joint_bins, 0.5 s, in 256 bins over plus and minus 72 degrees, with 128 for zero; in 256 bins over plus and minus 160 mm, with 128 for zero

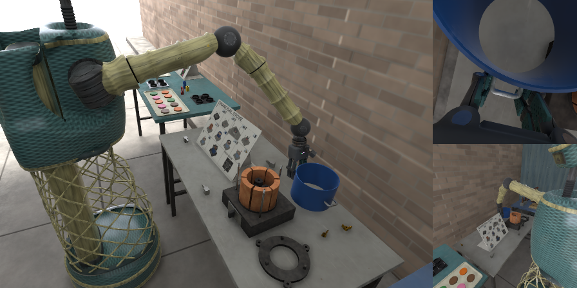R joints 109 6 -26 73 20 -36 63, 838 -557 109, -1 -19 -98, -100 8 0, 50. Torso joints 706. Base. Camera 14 -1231 892, 41 73 -54, 88 -47 3

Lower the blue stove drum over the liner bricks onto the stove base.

145 124 124 137 125 119 126 77 128 128 128 128
